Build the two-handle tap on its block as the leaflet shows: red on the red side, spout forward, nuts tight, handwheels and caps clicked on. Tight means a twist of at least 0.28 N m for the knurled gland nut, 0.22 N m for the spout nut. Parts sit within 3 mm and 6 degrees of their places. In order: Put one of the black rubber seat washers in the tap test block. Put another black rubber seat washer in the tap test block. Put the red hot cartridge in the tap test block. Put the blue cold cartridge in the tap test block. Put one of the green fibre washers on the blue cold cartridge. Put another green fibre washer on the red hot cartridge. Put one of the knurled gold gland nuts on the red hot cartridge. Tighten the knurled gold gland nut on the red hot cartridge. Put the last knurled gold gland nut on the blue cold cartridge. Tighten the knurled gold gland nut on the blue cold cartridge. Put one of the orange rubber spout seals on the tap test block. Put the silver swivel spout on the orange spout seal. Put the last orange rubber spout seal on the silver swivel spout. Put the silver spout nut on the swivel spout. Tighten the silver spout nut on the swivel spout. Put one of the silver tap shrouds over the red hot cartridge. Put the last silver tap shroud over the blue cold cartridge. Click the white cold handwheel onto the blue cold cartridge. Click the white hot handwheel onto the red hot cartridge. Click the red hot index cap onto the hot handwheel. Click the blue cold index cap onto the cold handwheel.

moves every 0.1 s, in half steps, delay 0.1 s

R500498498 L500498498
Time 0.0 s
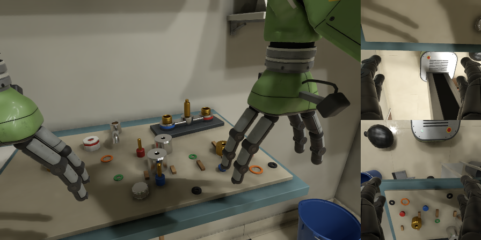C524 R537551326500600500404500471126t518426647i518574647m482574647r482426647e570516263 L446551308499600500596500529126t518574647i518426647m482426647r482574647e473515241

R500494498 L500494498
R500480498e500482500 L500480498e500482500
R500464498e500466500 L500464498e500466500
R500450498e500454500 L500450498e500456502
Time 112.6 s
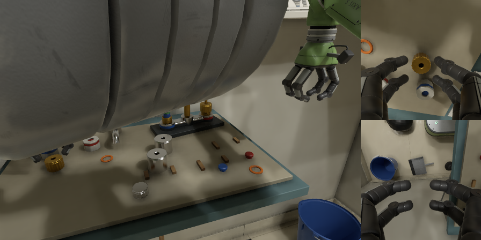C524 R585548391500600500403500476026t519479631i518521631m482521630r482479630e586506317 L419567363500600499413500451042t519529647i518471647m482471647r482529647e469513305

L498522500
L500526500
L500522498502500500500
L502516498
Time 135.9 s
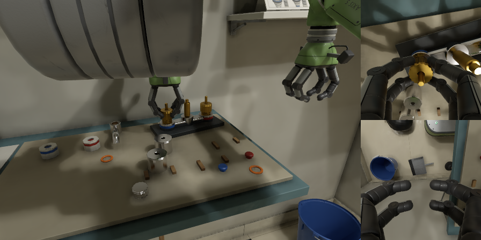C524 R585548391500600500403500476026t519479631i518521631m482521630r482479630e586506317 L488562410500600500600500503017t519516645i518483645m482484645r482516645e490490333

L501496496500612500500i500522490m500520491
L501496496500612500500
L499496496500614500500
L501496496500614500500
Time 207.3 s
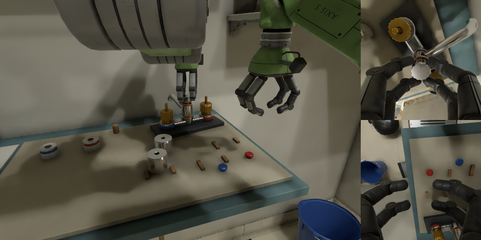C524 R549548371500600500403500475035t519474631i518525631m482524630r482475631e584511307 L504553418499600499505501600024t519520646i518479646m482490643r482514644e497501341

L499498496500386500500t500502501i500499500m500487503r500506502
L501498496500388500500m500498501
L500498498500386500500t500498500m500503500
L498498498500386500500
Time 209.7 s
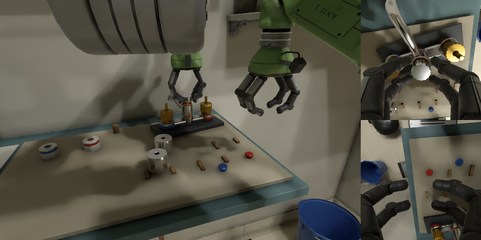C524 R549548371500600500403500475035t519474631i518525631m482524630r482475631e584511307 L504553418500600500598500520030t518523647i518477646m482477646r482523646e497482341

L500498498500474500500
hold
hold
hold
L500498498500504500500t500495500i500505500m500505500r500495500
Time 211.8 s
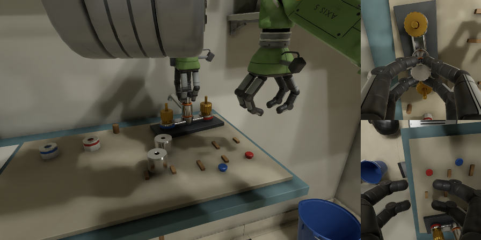C524 R549548371500600500403500475035t519474631i518525631m482524630r482475631e584511307 L504553417500600500519500402005t520509644i518488645m482491644r482510644e497490340

L503496494500612500500
L503496494500612500500
L505496495500612498500
L503496494500610498500
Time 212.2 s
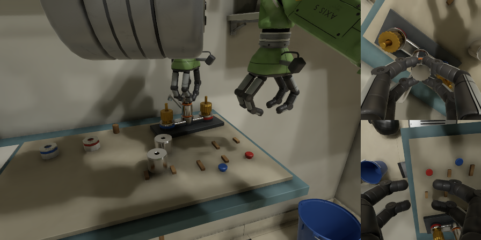C524 R549548371500600500403500475035t519474631i518525631m482524630r482475631e584511307 L503553417500600500440500420005t520509644i518488645m482491644r482510644e497493340

L503498494498610500500
L503498492498612500500
L503498492498612500500
L503498492500612500500t498477487i501536476m501532479r501466478
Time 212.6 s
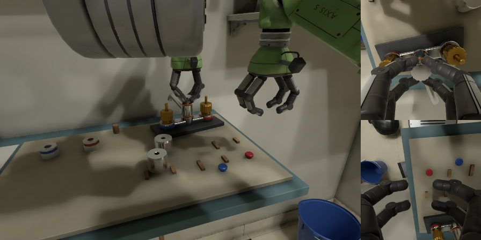C524 R549548371500600500403500475035t519474631i518525631m482524630r482475631e584511307 L503553418500600500401500489005t520510644i518488645m482491644r482510644e497496341

L501498494500612500500i501536475m501532478r501467478
L501498494498612500500i501537475m501532479r501466478
L501498494498612500500i501536476m501532479r501467478
L501498494498612500500i501536476m501531479r501467478
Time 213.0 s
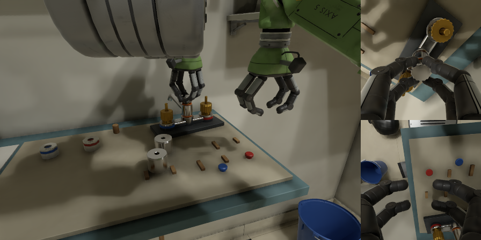C524 R549548371500600500403500475035t519474631i518525631m482524630r482475631e584511307 L504553418500600500424500565005t520510644i518488645m482491644r482510644e497499341

L501498494500612500500t497478487i501536476m501531480r501467479
L501498494500610500500i502536476m502531480r502467479
L501498496500608502500i502536476m502531480r502467479
L501498496500594502500i502536476m502531480r502467479
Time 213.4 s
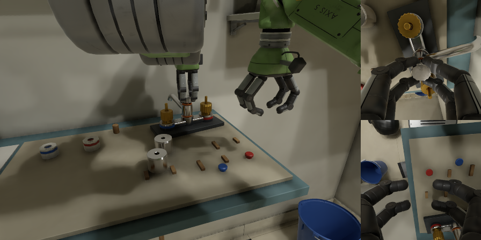C524 R549548371500600500403500475035t519474631i518525631m482524630r482475631e584511307 L504553418500600500496500600006t520510644i518488645m482491644r482510644e497502341

L501498496500572500500i502536476m502531480r502468479
L500498498500540500500i502536476m502531480r502467479
Lt498480489i502533479m502528483r502470482
Lt498486493i502526485m502521489r502478488
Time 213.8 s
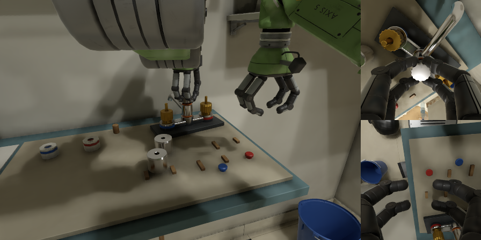C524 R549548371500600500403500475035t519474631i518525631m482524630r482475631e584511307 L504553418500600500547500588006t520510644i518488645m482491644r482510644e497503341

Li502526485m502521489r502478488
Lt498489495i502520490m502516492r502483492
L500498498500498500500t499496498i501507497m501506497r501494497
L501498496500494500500t500500499i500499500m500500499r500501500
L501498496500490500500t500501500m500499500
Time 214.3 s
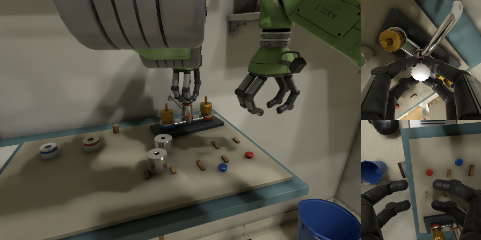C524 R549548371500600500403500475035t519474631i518525631m482524630r482475631e584511307 L504553418500600500547500588007t520511645i518488645m482490645r482510645e497503341

L500498498500482502500t500501500i500499500r500501500
L500498498500462500500t500501500i500498500m500499500r500502500
L501498496500440500500t499505500i500494500m500494500r500506500
L501498496500416500500t499509500i500491500m500491500r500509501
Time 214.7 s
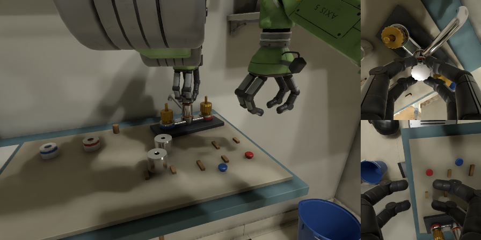C524 R549548371500600500403500475035t519474631i518525631m482524630r482475631e584511307 L504553418499600500533500594013t520514645i518485646m482487645r482512645e497502341

L501500496500398500500t499510501i500491501m500490501
L500500498500388500500i500495501m500494501r500505501
L498498498500386500500t499501501i500499501m500498501r500503501
L498498498500386500500i500501500
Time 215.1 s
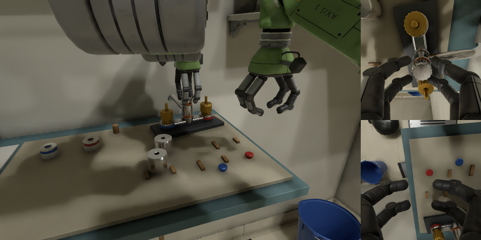C524 R549548371500600500403500475035t519474631i518525631m482524630r482475631e584511307 L504553418500600499464500593032t519524646i518476646m482477646r482521646e497500341

L498498498500388500500t500498500
L498498498500388500500
L498496498500386500500
L499496496500386500500e500488502
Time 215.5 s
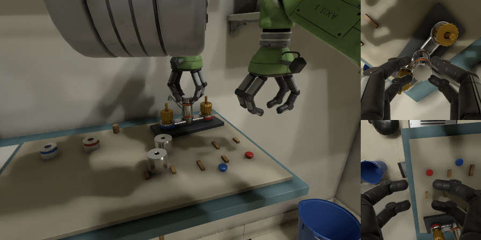C524 R549548371500600500403500475035t519474631i518525631m482524630r482475631e584511307 L504553418500600499407500536030t518523647i518477646m482477647r482522646e497496341

L500496498500386500500
L500500498500388500500
L500498498500388500500
L501500496500386500500
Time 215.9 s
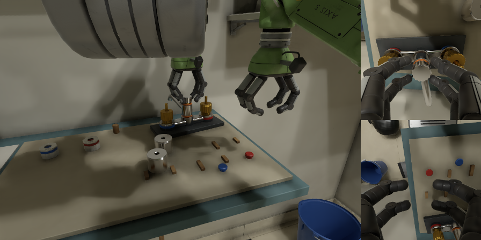C524 R549548371500600500403500475035t519474631i518525631m482524630r482475631e584511307 L504553417500600500411500454030t519523647i518477646m482477647r482522646e497493340

L501498496500386500500
L501498496500386500500
L498498498500388500500
L498498498502388500500
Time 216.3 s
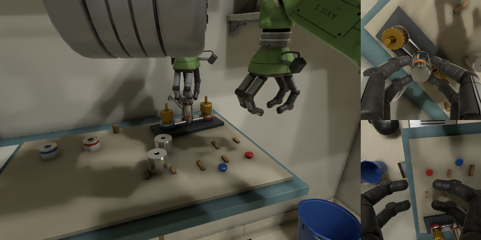C524 R549548371500600500403500475035t519474631i518525631m482524630r482475631e584511307 L504553417501600500475500403030t519523647i518477646m482477647r482522646e497489340

L498498498502386500500
L500498498500386500500
L500498498500386500500
L500498498500388500500
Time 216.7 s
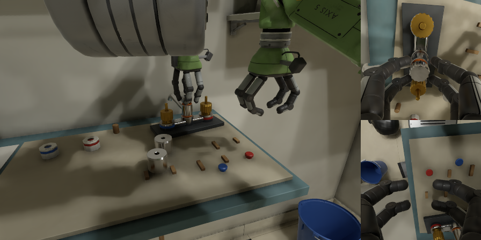C524 R549548371500600500403500475035t519474631i518525631m482524630r482475631e584511307 L505553417500600500555500416030t519523647i518477646m482477647r482522646e497484341

L500496498500388500500
L498496498500386500500
L498498498502388500500
L498500498502406500500
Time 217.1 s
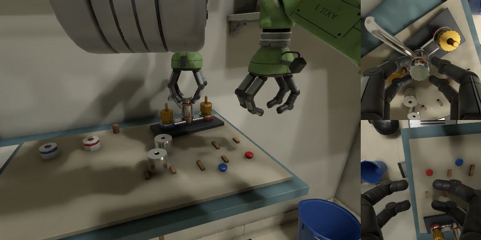C524 R549548371500600500403500475035t519474631i518525631m482524630r482475631e584511307 L505553417500600500599500485030t519523647i518477646m482477647r482522646e497482341

L501498496500428500500
L501498496500460500500
L500498498500486500500
hold
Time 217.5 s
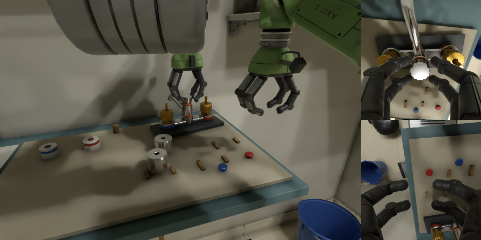C524 R549548371500600500403500475035t519474631i518525631m482524630r482475631e584511307 L505553418500600501593500537030t519523647i518477646m482477647r482522646e497483341

hold
L499500496500502500500t500497500i500502500m500503500r500498500
L499500496500506500500t500492500i500508500m500508500r500492500
L501498496500508500500t500489500i500512500m500512500r500489500
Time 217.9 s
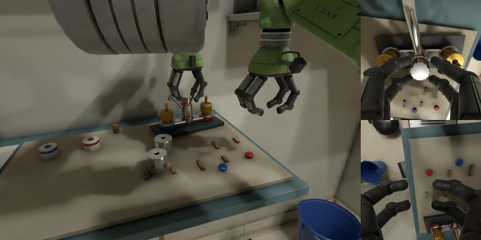C524 R549548371500600500403500475035t519474631i518525631m482524630r482475631e584511307 L505553418500600500593500538029t519522647i518477646m482478647r482522646e497483341

L500498498500510500500t500497499i500505499m500505499r500496499
L500498498500518500500t500488495i500518492m500518492r500482492
L498500498500526500500t500480490i500529484m500527485r500473485
L500498498500544500500t500479489i500531483m500528484r500473485
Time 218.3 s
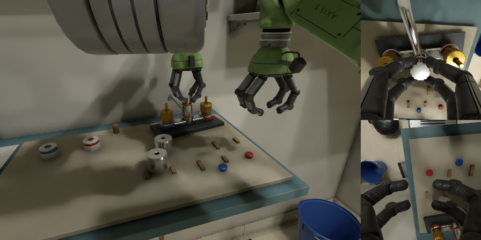C524 R549548371500600500403500475035t519474631i518525631m482524630r482475631e584511307 L504553417499600500596501530012t519513645i518485646m482488645r482511645e497483341

L500496500502564500500t499481490m500524486r500478488
L500496500502586500500t498479488i500534480m500526484r500475485
L502496500500602500500t498477487i500537477m500529481r500472482
L502496500500610500500t498475485i500539474m500531479r500471480
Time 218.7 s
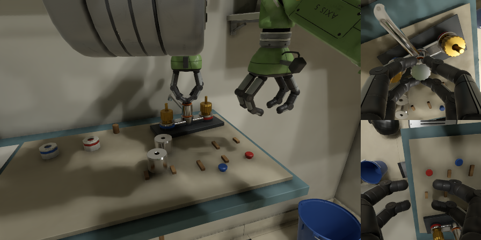C524 R549548371500600500403500475035t519474631i518525631m482524630r482475631e584511307 L504553417499600500599501485008t520510645i518486645m482493643r482506643e497485340

L504496499500612498500i500538475m500530480r500472480
L504496499500614498500
L504496499500614498500
L505496497500612500500
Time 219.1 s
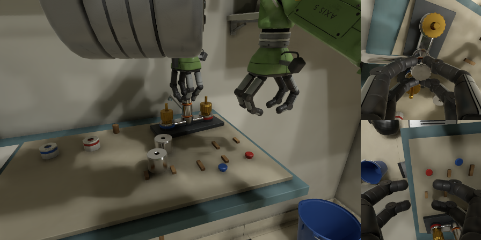C524 R549548371500600500403500475035t519474631i518525631m482524630r482475631e584511307 L503554417500600500557500418007t520510644i518487645m482493643r482504642e497488340

L505496497500612500500
L507496495500614500500
L505496495498614498500
L505496493498614500500
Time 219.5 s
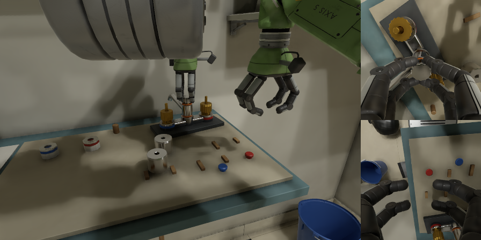C524 R549548372500600500403500475035t519474631i518525631m482524630r482475631e584511307 L503554417500600501479501402007t520510644i518487645m482493643r482504642e497492340

L506496491500612500500
L506498491500612500500i501538475m501530481r500473481
L504498491498614500500
L504498491498614500500i501537475m501529481
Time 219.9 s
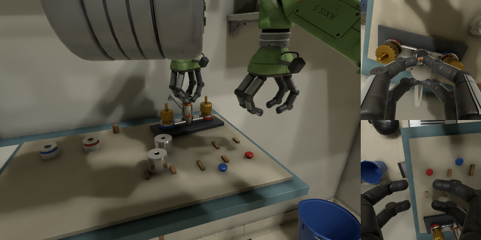C524 R549548372500600500403500475035t519474631i518525631m482524630r482475631e584511307 L503554418501600500414501449007t520510644i518487645m482493643r482504642e497495340

L504498491500612500500i501537475m501529481
L502496490500612502500i501537475m501529481
L502496490500614502500i501537475m501529481
L499496492498614502500i501537475m502529481
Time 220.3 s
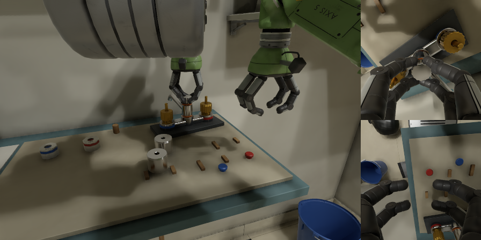C524 R549548372500600500403500475035t519474631i518525631m482524630r482475631e584511307 L504554418500600500404500528007t520510644i518488645m482493643r482504642e497498340

L499496492500614500500t497475485i502537476m500531478
L499496492500612500500i502537476
L499496494500612500500i502536476
L499496494500612502500i502536476
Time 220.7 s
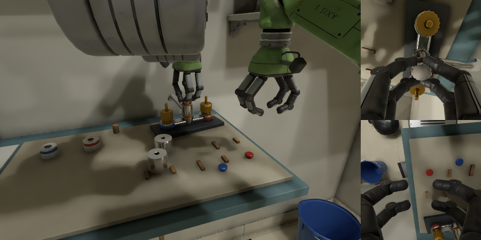C524 R549548371500600500403500475035t519474631i518525631m482524630r482475631e584511307 L504554418500600500456500590007t520511644i518488645m482494643r482504642e497501341

L499496496500610500500i502536476
L499496496500594500500i502536476
L499498496502572500500i502537476
L500498498502542500500i502536476
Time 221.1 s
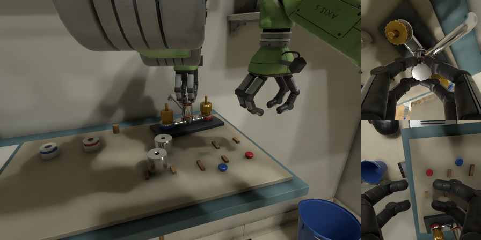C524 R549548371500600500403500475035t519474631i518525631m482524630r482475631e584511307 L504554418500600499531501595007t520510644i518488645m482493643r482504642e497502341

Lt497478487i503534479m500528481r500475484
L500498498t497484491i503526486m500521488r500483490
Li503526486
Lt498487494i503520490m500516491r500487493
L500498498500498500500t499495498i501507497m500506497r500495498
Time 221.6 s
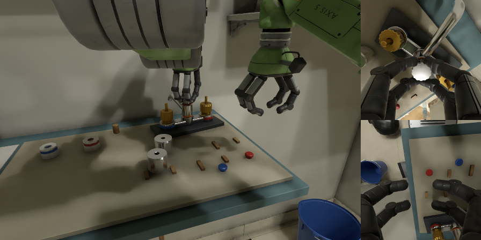C524 R549548371500600500403500475035t519474631i518525631m482524630r482475631e584511307 L504554417499600500548501588008t520511645i518488645m482493643r482504642e497503341

L500498498500494500500t500499500i500499500m500499500r500500501
L500498498500488500500t500501500r500501500
L500498498500482500500i500499500m500499500r500502500
L500500498500464500500t500502500i500499500m500499500r500503500
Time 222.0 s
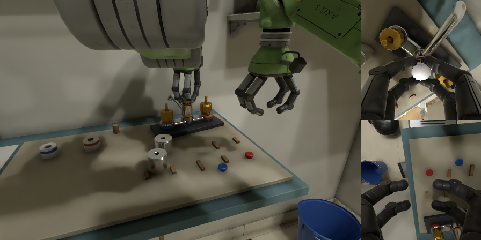C524 R549548371500600500403500475035t519474631i518525631m482524630r482475631e584511307 L504554418499600500544501590012t521513645i518485645m482491644r482505642e497503341

L498498498502440500500t499506500i500495500m500493500r500510501
L498498498502414500500t498509500i500492500m500488501r500516503
L496498497500396500500t498510501i500493501m500489502r500519504
L496498497500390500500t499504501i500497501r500516504
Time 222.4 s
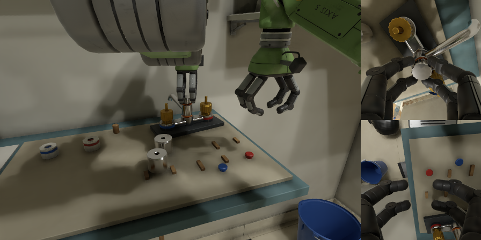C524 R549548371500600500403500475035t519474631i518525631m482524630r482475631e584511307 L504554418499600500503500600023t520519645i518480645m482485644r482513643e497502341

L498498498500388500500t500500501r500505502
L501498496500386500500m500499501r500499501
L501498496500386500500t500499500r500497500
L500498498500386500500
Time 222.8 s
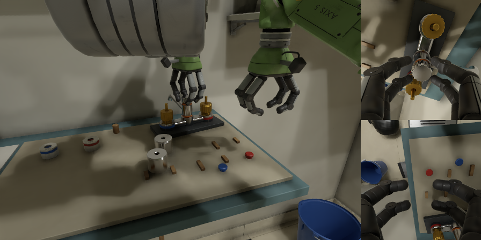C524 R549548371500600500403500475035t519474631i518525631m482524630r482475631e584511307 L504554417500600499429500570030t519523647i518477646m482478646r482525647e497498341

L500498500500386500500
L498498498500386500500e498490502
L498498498502388500500
L498498498502388500500
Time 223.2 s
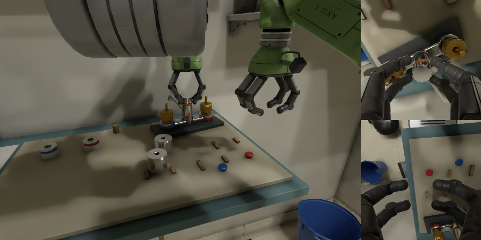C524 R549548371500600500403500475035t519474631i518525631m482524630r482475631e584511307 L504554417500600499400500494029t519523646i518477646m482478647r482523647e497495341

L498498498500386500500
L498500498500386500500
L500500498500386500500
L500498498500386500500
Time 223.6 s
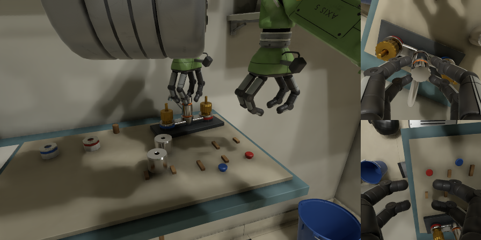C524 R549548371500600500403500475035t519474631i518525631m482524630r482475631e584511307 L504554417500600500438500422029t519523646i518477646m482478647r482523647e497491340

L500496498500388500500
L498496498502388500500
L498498498502386500500
L501498496500386500500
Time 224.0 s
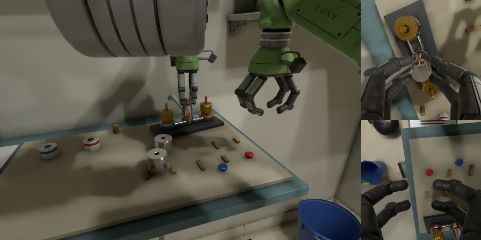C524 R549548371500600500403500475035t519474631i518525631m482524630r482475631e584511307 L504554417500600500516500401029t519523646i518477646m482478647r482523647e497487341

L500496498500388500500
L500498498502388500500
L498498498502386500500
L501498496500386500500
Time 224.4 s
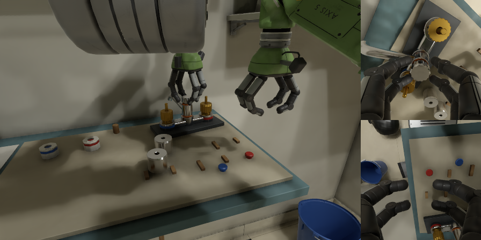C524 R549548371500600500403500475035t519474631i518525631m482524630r482475631e584511307 L504554417500600500584500446029t519523646i518477646m482478647r482523647e497483341

L500498498500390500500
L500498498500406500500
L501498496500428500500
L501498496500460500500
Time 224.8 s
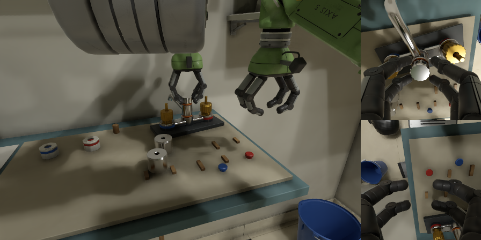C524 R549548371500600500403500475035t519474631i518525631m482524630r482475631e584511307 L504554418500600500598500521029t519523646i518477646m482478647r482523647e497483341

L500500498500486500500
Le498548498
L498498498
Lt500498500i500502500m500503500r500497500
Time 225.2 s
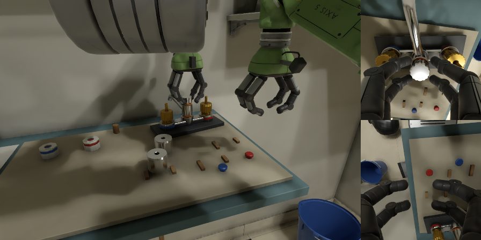C524 R549548371500600500403500475035t519474631i518525631m482524630r482475631e584511307 L505554418500600500592501539029t519523646i518477646m482478647r482523647e497483341

L499498496502502500500t500492500i500508500m500508500r500491500
L501498496502504500500t500491500i500509500m500509500r500491500
L501498496500508500500t500492497i500512496m500512496r500488496
L501500496500512500500t500484492i500525488m500525488r500475488
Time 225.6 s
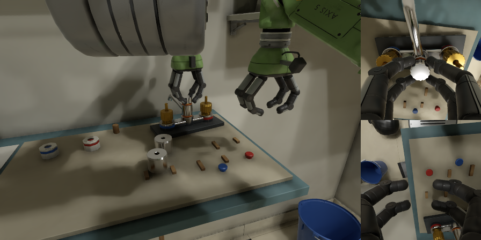C524 R549548371500600500403500475035t519474631i518525631m482524630r482475631e584511307 L504553418499600501593500537016t519515646i518483647m482485647r482515647e497483340

L501500496500518500500t500477487i500536479m500533480r500467480
L501498496500526500500t499476487i500537477m500532479r500469480
L500496498500544500500t499477487i500537476m500532478r500468478
L502496498502564500500
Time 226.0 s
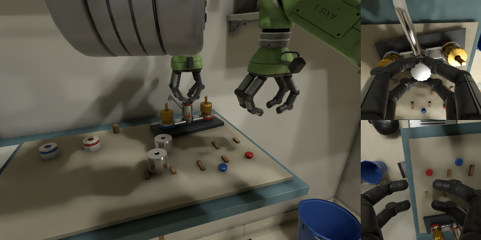C524 R549548371500600500403500475035t519474631i518525631m482524630r482475631e584511307 L504554417499600500598501521005t520509643i518488645m482493643r482509644e497484340

L502496498502586498500
L504496499502602498500t497478487i500538475m500532478r500468478
L504496499502610498500
L504496499502612498500
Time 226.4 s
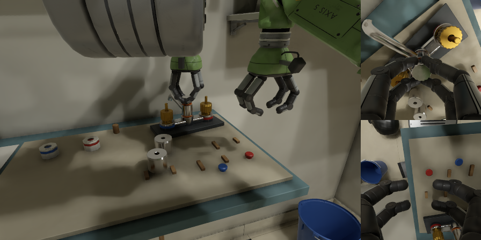C524 R549548371500600500403500475035t519474631i518525631m482524630r482475631e584511307 L504554417499600500590501457002t521507643i518488645m482494643r482507643e497486341

L506496499500612498500
L507494497500612498500t497480488i500536477m500531479r500469480
L507494497501614496500t497481489i500536478m500530480r500470481
L507496497501614496500
